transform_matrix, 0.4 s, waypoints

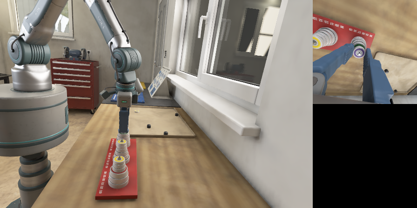R 338 -420 891, 6 13 -99, 39 91 14, 30. Base. Camera 116 -991 1156, 51 81 -27, 86 -51 9
matrix: -0.920 0.388 0.058 0.338 0.393 0.910 0.132 -0.420 -0.001 0.144 -0.990 0.891; gripper: 0.030
base: 0.000 0.000 0.000

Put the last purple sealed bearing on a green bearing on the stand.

matrix: -0.921 0.384 0.061 0.338 0.389 0.912 0.129 -0.420 -0.006 0.143 -0.990 0.881; gripper: 0.000
base: 0.000 -0.001 0.000
